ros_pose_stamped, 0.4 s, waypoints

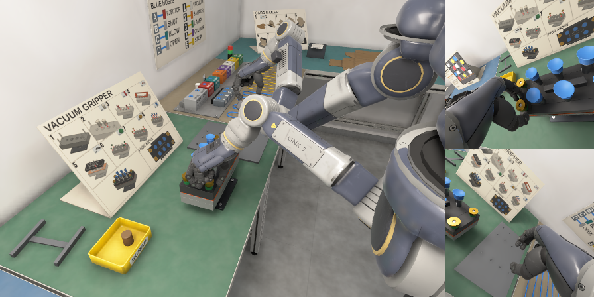R 467 -455 1003, 0 0 -100, 98 18 0, 37, tips 15 21 124, 24 73 125, 6 73 126, -10 41 66, -22 39 60. L 438 -80 931, 0 -1 -100, -90 -43 1, 35, tips 16 -22 124, 24 -72 125, 6 -72 125, -10 -40 66, -21 -39 59. Base. Camera 194 401 1411, 32 -75 -57, -92 -40 0
right_pose: {position: {x: 0.4672, y: -0.4546, z: 1.0031}, orientation: {x: 0.642, y: 0.767, z: 0.001, w: 0.000}}
right_gripper: {position: 0.0365}
right_thumb: {thumb_x: 0.0151, thumb_y: 0.0212, thumb_z: 0.1242}
right_index: {index_x: 0.0237, index_y: 0.0726, index_z: 0.1254}
right_middle: {middle_x: 0.0062, middle_y: 0.0729, middle_z: 0.1256}
right_ring: {ring_x: -0.0102, ring_y: 0.0407, ring_z: 0.0658}
right_little: {little_x: -0.0215, little_y: 0.0388, little_z: 0.0597}
left_pose: {position: {x: 0.4377, y: -0.0798, z: 0.9305}, orientation: {x: 0.845, y: -0.534, z: 0.000, w: 0.004}}
left_gripper: {position: 0.0352}
left_thumb: {thumb_x: 0.0157, thumb_y: -0.0217, thumb_z: 0.1239}
left_index: {index_x: 0.0238, index_y: -0.0718, index_z: 0.1253}
left_middle: {middle_x: 0.0059, middle_y: -0.0719, middle_z: 0.1249}
left_ring: {ring_x: -0.0101, ring_y: -0.0404, ring_z: 0.0661}
left_little: {little_x: -0.0211, little_y: -0.0391, little_z: 0.0595}
base: {forward: 0.0000, left: 0.0000, turn_left: 0.000}

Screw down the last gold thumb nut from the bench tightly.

right_pose: {position: {x: 0.4678, y: -0.4541, z: 1.0030}, orientation: {x: 0.642, y: 0.767, z: 0.001, w: 0.000}}
right_gripper: {position: 0.0370}
right_thumb: {thumb_x: 0.0149, thumb_y: 0.0205, thumb_z: 0.1244}
right_index: {index_x: 0.0239, index_y: 0.0724, index_z: 0.1249}
right_middle: {middle_x: 0.0063, middle_y: 0.0729, middle_z: 0.1257}
right_ring: {ring_x: -0.0098, ring_y: 0.0407, ring_z: 0.0653}
right_little: {little_x: -0.0206, little_y: 0.0390, little_z: 0.0597}
left_pose: {position: {x: 0.4400, y: -0.0797, z: 0.9314}, orientation: {x: 0.971, y: -0.238, z: 0.001, w: -0.001}}
left_thumb: {thumb_x: 0.0155, thumb_y: -0.0210, thumb_z: 0.1239}
left_index: {index_x: 0.0239, index_y: -0.0724, index_z: 0.1246}
left_middle: {middle_x: 0.0059, middle_y: -0.0714, middle_z: 0.1248}
left_ring: {ring_x: -0.0102, ring_y: -0.0404, ring_z: 0.0662}
left_little: {little_x: -0.0208, little_y: -0.0389, little_z: 0.0597}
base: {forward: -0.0001, left: -0.0001, turn_left: 0.000}
